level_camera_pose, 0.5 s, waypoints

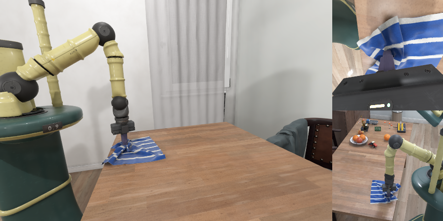R -233 324 725, 0 100 0, 86 0 51, 0. Camera 339, -1 21 98, 100 5 0
R442581431500600500586500551000

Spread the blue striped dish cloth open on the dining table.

R446581432500600500593500538000
